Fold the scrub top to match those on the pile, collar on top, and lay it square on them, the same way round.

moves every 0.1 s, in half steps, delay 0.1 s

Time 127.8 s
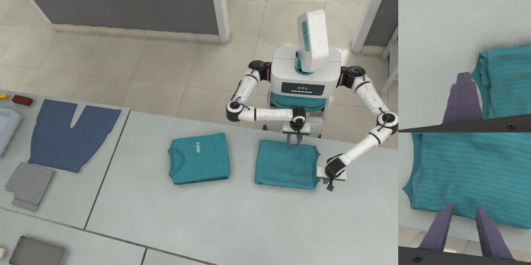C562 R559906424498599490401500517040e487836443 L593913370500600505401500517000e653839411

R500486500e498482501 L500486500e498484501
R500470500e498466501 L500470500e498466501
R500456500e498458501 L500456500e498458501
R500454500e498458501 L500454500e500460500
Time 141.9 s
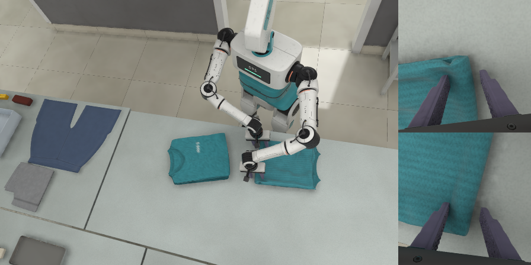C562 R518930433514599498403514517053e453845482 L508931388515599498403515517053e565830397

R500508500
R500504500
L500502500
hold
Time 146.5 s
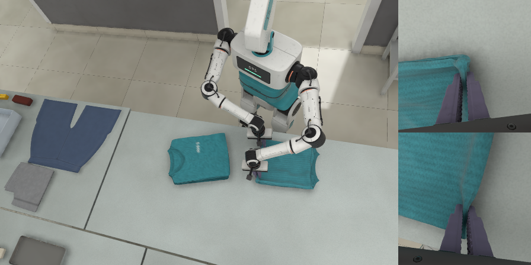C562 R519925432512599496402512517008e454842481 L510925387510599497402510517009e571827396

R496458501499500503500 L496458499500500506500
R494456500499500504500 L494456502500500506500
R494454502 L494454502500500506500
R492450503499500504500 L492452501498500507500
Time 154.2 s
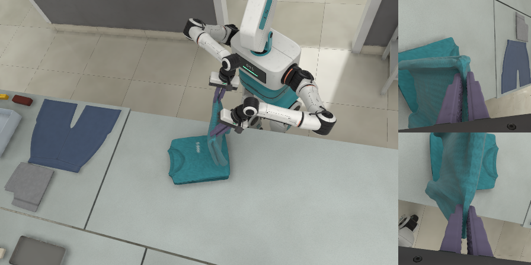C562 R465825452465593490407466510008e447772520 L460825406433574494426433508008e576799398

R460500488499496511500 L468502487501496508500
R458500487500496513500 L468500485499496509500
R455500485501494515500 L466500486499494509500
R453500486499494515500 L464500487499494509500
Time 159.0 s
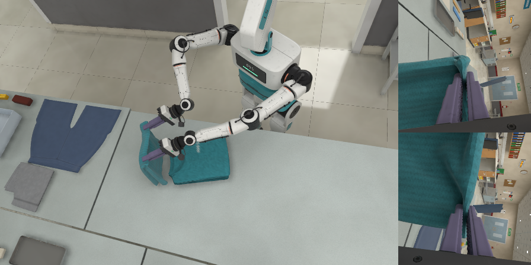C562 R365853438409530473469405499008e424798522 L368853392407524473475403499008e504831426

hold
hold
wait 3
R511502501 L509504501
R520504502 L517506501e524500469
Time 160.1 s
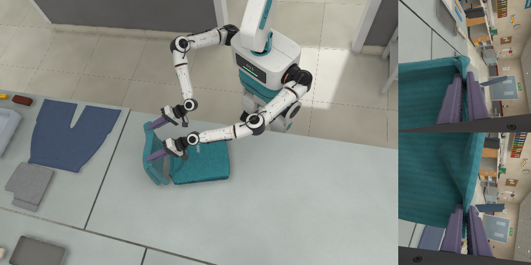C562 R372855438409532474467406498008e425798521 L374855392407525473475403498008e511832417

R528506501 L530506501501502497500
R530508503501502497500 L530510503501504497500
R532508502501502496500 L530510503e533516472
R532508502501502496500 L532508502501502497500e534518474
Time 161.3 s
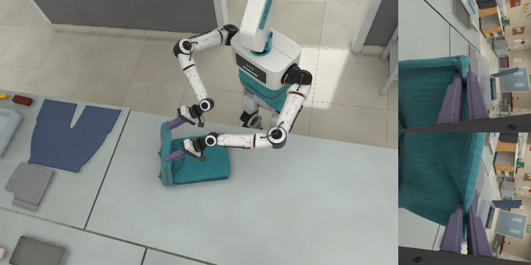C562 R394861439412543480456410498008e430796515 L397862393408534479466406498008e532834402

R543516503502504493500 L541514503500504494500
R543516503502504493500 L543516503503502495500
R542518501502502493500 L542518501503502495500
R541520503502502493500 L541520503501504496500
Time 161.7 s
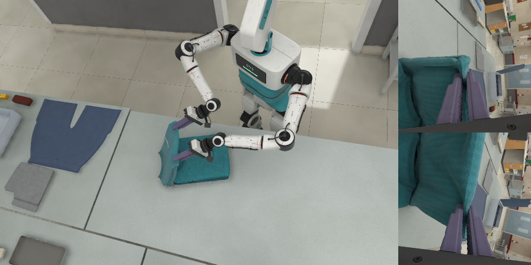C562 R404865440414548482452413497008e432797512 L406865394409538482462408498008e540833398

R541524503502502493500 L541524503501504496500
R540526501502502493500 L540526501503502495500e537498490
R543526503502502493500 L540526501503502495500e533494491
R541526503501504491500 L541526503501502496500
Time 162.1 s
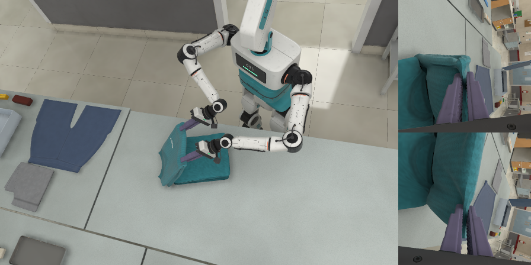C562 R414871440417553484446416497008e435799507 L416871394411542484458409497008e551833395

R541528503503504491500 L541528503501504496500
R540528501502502493500 L540528501503504495500
R540528501502502493500 L540528501503502495500
R539528502501502491500 L539528502501502496500
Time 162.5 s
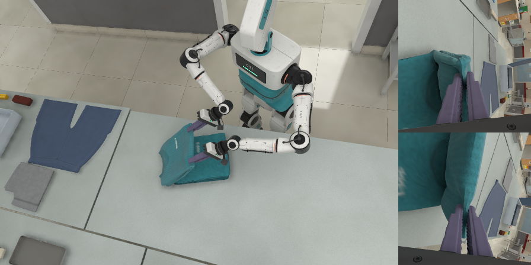C562 R422877441420558487442419497008e437802504 L425876395411545486455411497008e557834394

R539528502501500491500 L537528503501502496500
R537528505502500493500 L537530503503502495500
R537528503502502493500 L537530503502502493500
R536528501502502493500 L537530503e525494498
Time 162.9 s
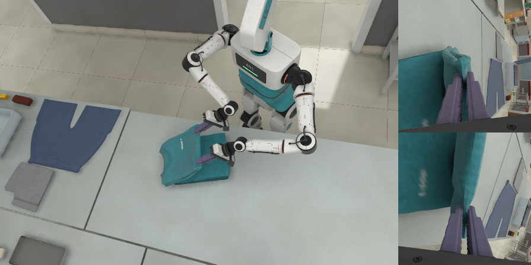C562 R430883441423563488437422496008e439805500 L433883395413548488452412497008e564836393

R535530503502502493500 L535530503501500496500e527500499
R535530503502500493500 L534528501503502495500
R532528502500500494500 L534528499501502496500
R532530500500500494500 L530530503501502496500
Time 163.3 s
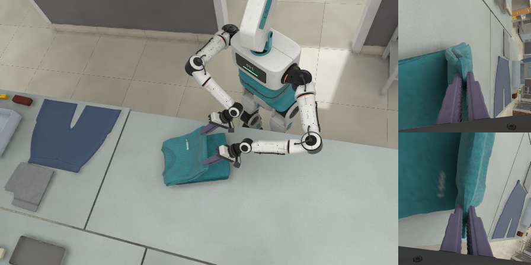C562 R439890442426567490433426496008e442810496 L442890396415551490449414497008e571837393

R530528501502502493500 L528528503501502496500
R528528503502502493500 L528528501503502495500
R528528501503502495500 L528530501
R526528502503502495500 L526528502501502497500
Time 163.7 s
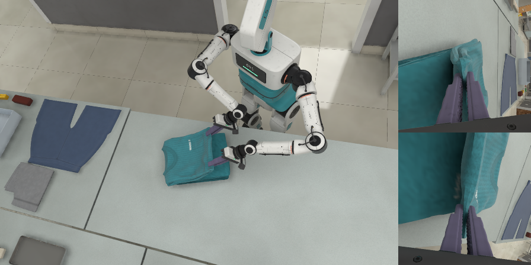C562 R444896442429570491430428496008e444813494 L447896396416553491447415497008e575838393

R523526501 L523526501501502497500
R523526501501500497500 L524528503503502495500
R521526501501502496500 L521526501
R520524502501502496500 L519524500501502497500e511498501
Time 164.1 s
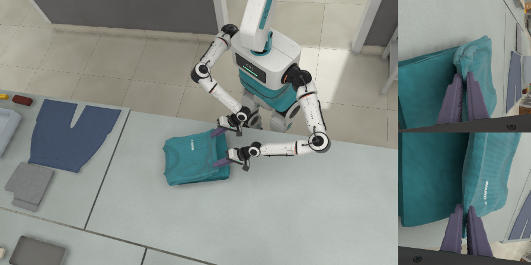C562 R450902442430572493429430496008e447818491 L452902396417555493445417497008e578840394

R520524502503500497500 L520524502e511498501
R519522500503500497500 L517522501501502497500
R517520501501502497500 L517522501
R515520501501502497500 L515520501501502497500
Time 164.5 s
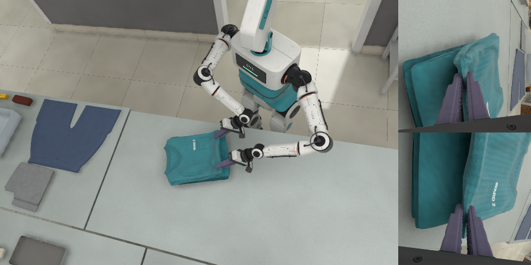C562 R454907442432573495427432496008e450822489 L456907397418556494444417497008e581840394

R513518502 L513518502
R513516502501500497500 L513516500e512512504
R509510501 L506510500e509510503
L502504499501500497500e500502500
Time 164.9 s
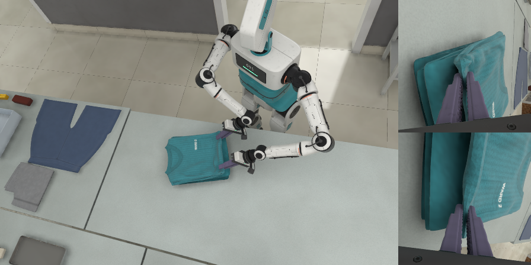C562 R457911443433574496426433496008e452825488 L459911397418557495443418497008e583842395

Le502498499
hold
hold
hold
hold
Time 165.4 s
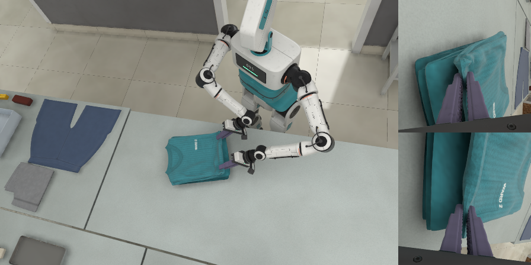C562 R457911443433574496426433496008e452825488 L459911397418558496442418497008e583842395

R505508503499500498500 L506508504
R511516507501500496500 L513516506
R513516508500500494500 L513516508
R513516508500500494500 L513514508
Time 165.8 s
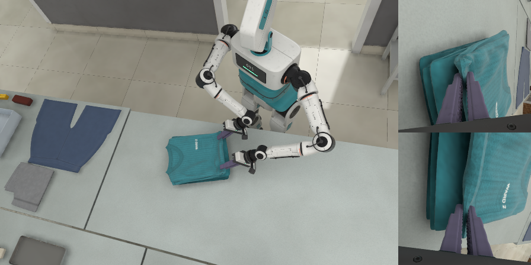C562 R458913444434575496425434496008e452826488 L461913398418558496442418497008e584844396

R513514506501500496500 L511514507500500500500
R509510503501500496500 L508510504
L504506501
hold
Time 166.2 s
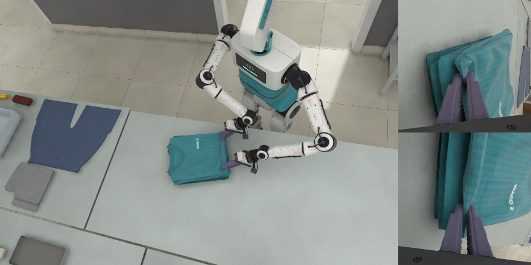C562 R460915445437577496423437496008e452827488 L463915399418557496443418497008e586846397

hold
hold
R502502499500500500508 L502502499500500500510
R502502499500500500516 L502502499500500500516e506510504
R504502501 L504500501
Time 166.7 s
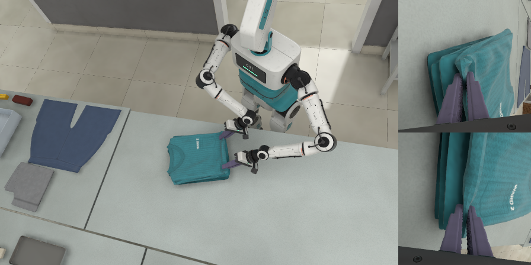C562 R460916445437577496423437496008e452827488 L463916399418557496443418497008e586846397

R506500500499500498520 L504500501500500500520
R506498500501500496500 L509502501
R506496500501500496500 L511502501
R511494501500500494500 L513498502501500496500
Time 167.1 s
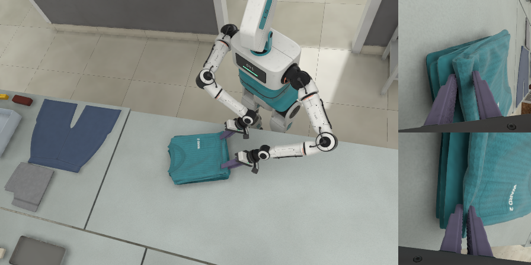C562 R461915445438578496422438495008e452827488 L464915399418557496443418497028e588848397

R515492501501500491500 L517496501500500494500
R518490503501500489500 L520492502
R521488501500502487500 L520488502501500496500
R523486501501502483500 L523484501500500494500
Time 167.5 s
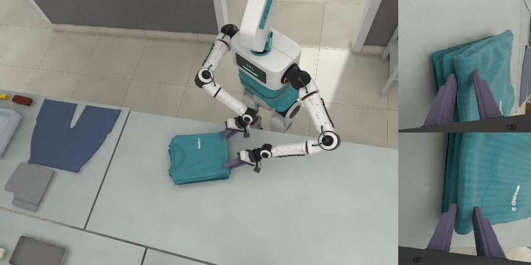C562 R465914445443582497418443495028e450826489 L468914399420559495441420497028e590845397

R525484500502500480500 L526482502501500491500
R526478502502500480500e477496514 L525476500501500489500
R526470502501500479500 L525470500500500487500e512460498
R524464503503500476500 L524464503501502483500e506460498
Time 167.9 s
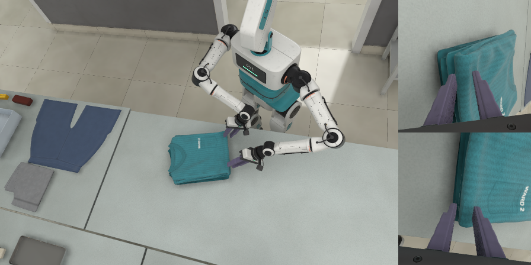C562 R471909445456590498410456495028e446824491 L474909399424565495435424496028e594839398

R521458501502500474500 L521456501500502481500
R519452500502500474500 L518452503502500480500
R515450501502500474500 L513450502503500482500
R507468502501500485500 L507470502
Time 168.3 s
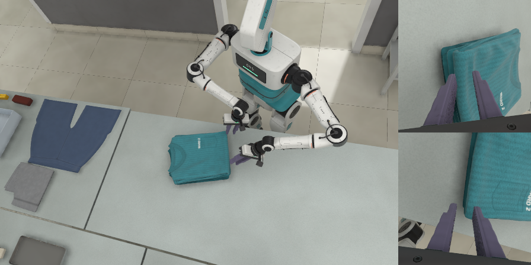C562 R476898445477597499403477495028e438820497 L479898399435576496424435496028e595830397

R502490499501500496500 L500490500
hold
hold
R496490506501502502540 L503490503499500498540
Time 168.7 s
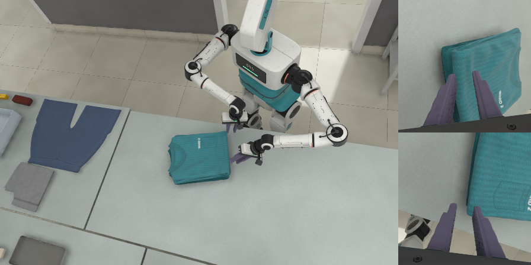C562 R476896445479598499402479494028e437820498 L479896399436576497424436496028e595830397

R492476509499502504540 L506478504499500498540
R489466512499504504540 L508468504499500498540
R488462515499504504540 L508464504499500498540
R486458515500504506527 L508458504
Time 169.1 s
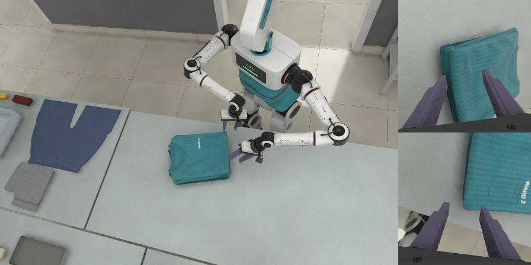C562 R474891447477597499403477497064e436817499 L480891400437577496423437496073e596829398

R485456518501504508500 L508456506501500497500
R482450516501506508500 L508452506
R480448517501506508540 L508450506501500497540
R479448520501506508540e500450519 L506446506501502497540
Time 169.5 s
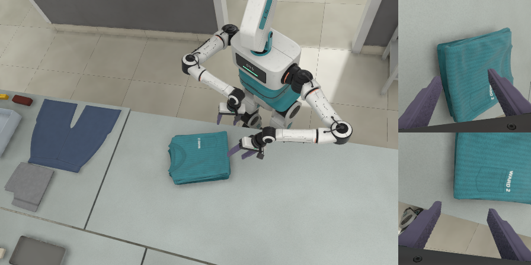C562 R471880451471596500404471500090e435811501 L482881401438578497422438496090e598827398

R479446520499504509528e505442522 L506446506501502497527e502478499
R479446520499504511500e505446522 L506448506503502497500
R477448518499504511500e508442525 L504448507503502497500
R476452516499504509500e507448527 L504452507504502499500
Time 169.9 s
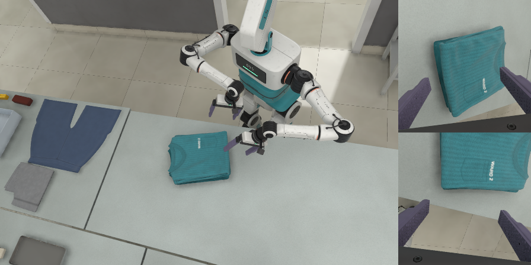C562 R466868456464593500407464504127e436800506 L483869403439580499421439496125e599822399

R478456518501504508500e509452527 L504452505504504499500
R480458517500504506500e511452526 L504456505504504499500
R481462513500504506500e508464523 L503462503504502499500
R483470512500502506500 L503468503
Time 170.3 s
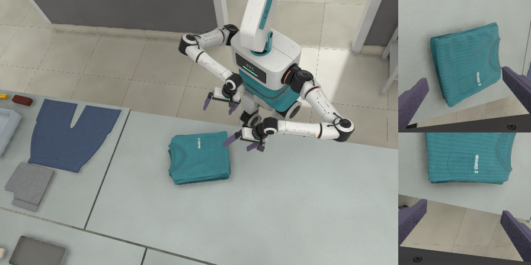C562 R461857460458591500409458507128e438786513 L484858404440580503420440496128e598819399

R486474509499502504500 L501474504501502497500
R491484505 L501484502
R496496501501500502500 L500496500502500499500
hold
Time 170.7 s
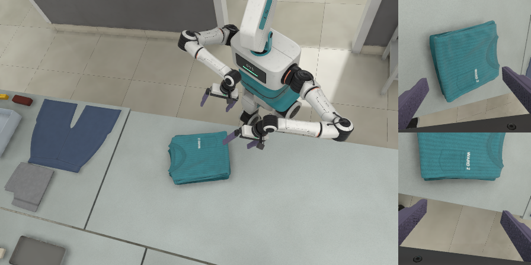C562 R459854461457590500410457508128e438785515 L485854405441581504419441496128e597818398

hold
L500500500
hold
R494504500500500500460 L490504495498500501460
R482510502500500500460 L471510489497498503460
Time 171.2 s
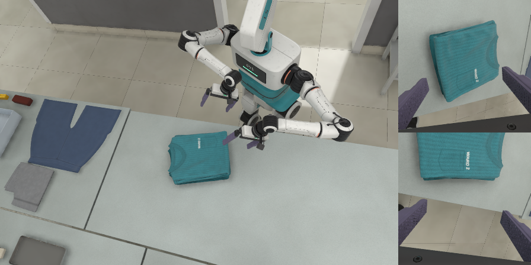C562 R459854461456590500410456507128e438785515 L485854405441581504419441496128e597818398

R470516506500498500460 L456516483497496503460
R466518505 L449520479497496505500
R464520506498498501500 L444522478496498506500
R461522504499498503460 L441522475496496506460
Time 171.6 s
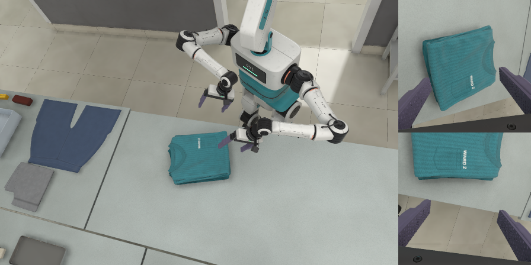C562 R453857462456590500410456507105e434787517 L476857401439580501421439495107e591818396

R458524506501498502460 L439524474496496506460
R456528506500498500460 L434528473494496508460
R453530505498498501460 L432530472494494508460
R451532506499496503472 L432532472494494506460e449502493
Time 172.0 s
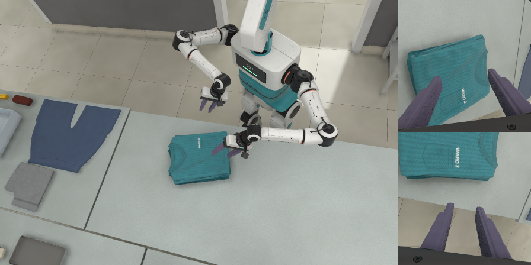C562 R443863463455589499411455505018e427792523 L460864395435576496424435495059e577820393

R449534506 L429534471492494509460
R449536506500496500500 L427534471492494509460
R449538504 L429538471494494508460
R447540505499498503500 L429540471492494509500
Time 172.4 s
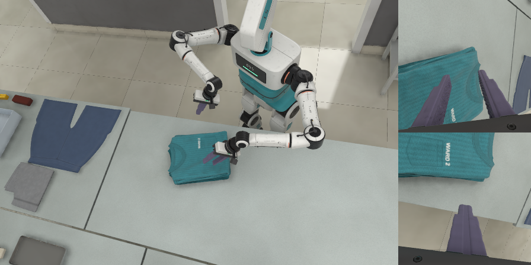C562 R433870464455589497411455503000e423795527 L447870389432573491427432495048e567821393

R446542503499496503500 L429542471492494509473
R449544504e483520520 L432542472492494509500
R449544504499496503500 L434544473493492511500
R450544502 L435544475493492511500e446526514
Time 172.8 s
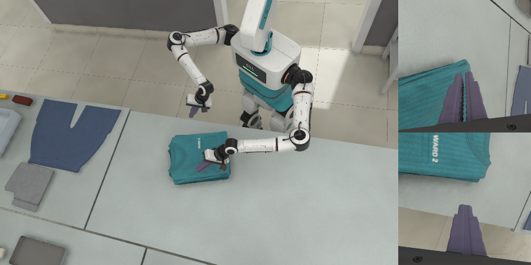C562 R421880465454589496411454502000e418800532 L431880383429569485431428496004e554827394

R448548502501496502500 L437546474492494509500
R448550502 L439548476494496508500
R448552502499496503500 L442552477496496508500
R448554502 L442554477496496506500
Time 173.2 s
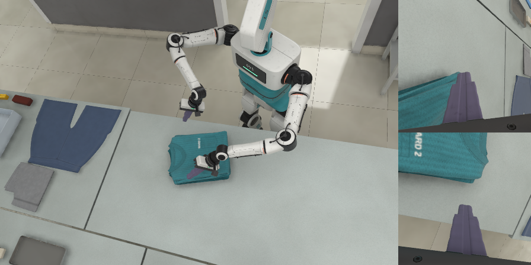C562 R408892466453588495412453499000e414808536 L415892377425562478437423496000e537836399

R450554502499496503500 L444554478497496505500
R454554500499496503500 L449554479498496507500
R460550500499498503500 L456550481498496507500
R468546498499498503500 L464544487497498505500
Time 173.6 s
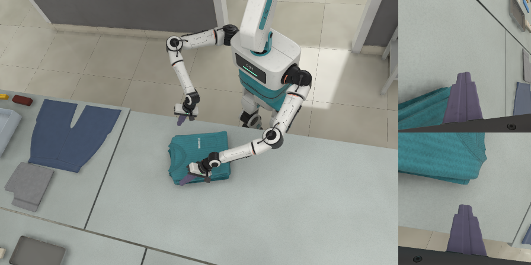C562 R399903466452587493413451497000e413814537 L405903373423559476439420496000e527843406

R475540495499496503500 L472538490497498505500
R485536494 L479534494497496505500
R492530494 L485526499
R494524494 L488522502
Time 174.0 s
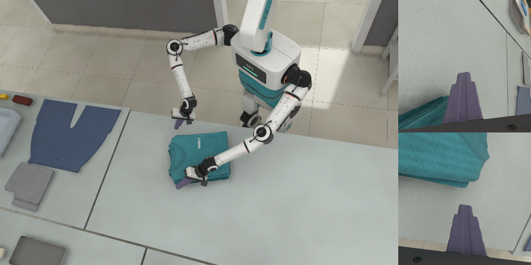C562 R393912466451587492413450495000e412819536 L398912372422556474442418497000e518851416

R496520493 L492520501
R498520494 L494518500
R498516494 L496514499
R499514496 L496512501e473502538
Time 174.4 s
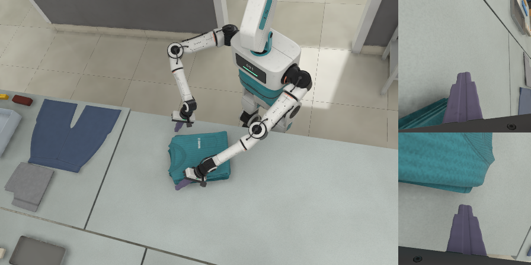C562 R392917464451587492413450496000e412822534 L396916372421556474443418497000e512855423

R497508499 L499510503e476498531
R497504499
hold
hold
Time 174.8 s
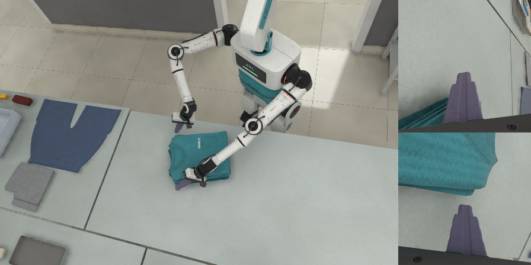C562 R391919464451587492413450496000e412823533 L396918373421556474443418497000e508855429

hold
L498498501488508496500
R501498497 L499498503476518491500
L501498502472520490500
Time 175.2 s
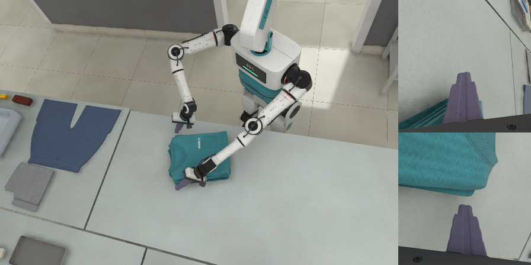C562 R391919464451587492413450496000e412823533 L396918373422556473441419504000e508855429

R501500496 L501498502472520490500
L499498503472520492500
L501498502472520492500
R499500498 L501500504473518490500
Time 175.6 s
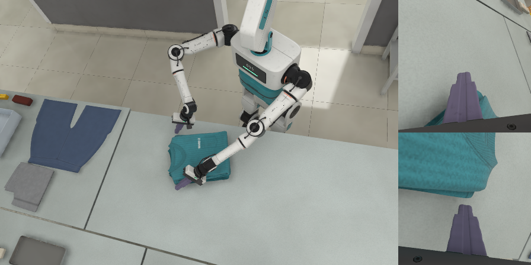C562 R391919463450587492413450496000e413824532 L396917373421556473438428531000e511855426

R501500496 L501500502473518490500
L499500503474520492500
R499500498 L499500503474520492500
R499500498 L499500504472520490500
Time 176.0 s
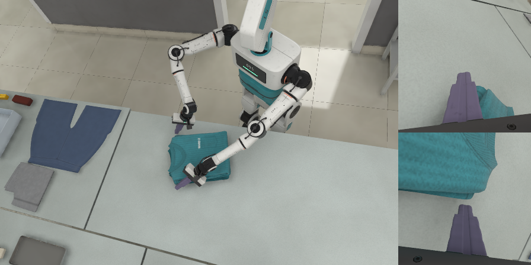C562 R392919462451587492413450496000e413824532 L396917374421556473440441553000e512855424

R501500497 L501500504472520490500
R501500496 L501500502473520490500
L499498503474520492500
R499500498 L499500504474518492500
